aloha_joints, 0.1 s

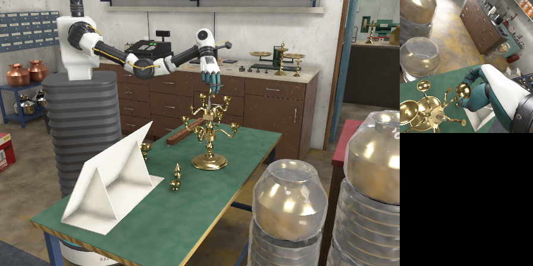R joints 58 22 57 -24 -104 66, 558 -520 382, 0 2 -100, -3 -100 -2, 38, tips 15 19 124, 24 72 125, 6 72 125, -10 43 56, -22 42 51. Torso joints 408. Base. Camera 183 -1877 740, 21 91 -37, 97 -23 -1
[1.021, 0.380, 0.988, -0.413, -1.820, 1.149, 0.40, 0.015, 0.019, 0.124, 0.024, 0.072, 0.125, 0.006, 0.072, 0.125, -0.010, 0.043, 0.056, -0.022, 0.042, 0.051, 0.408, 0.000, 0.000, 0.000]

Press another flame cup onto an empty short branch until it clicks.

[1.014, 0.385, 1.005, -0.408, -1.827, 1.147, 0.24, 0.015, 0.039, 0.119, 0.023, 0.063, 0.123, 0.006, 0.062, 0.122, -0.010, 0.042, 0.056, -0.021, 0.042, 0.051, 0.408, 0.004, 0.005, -0.011]
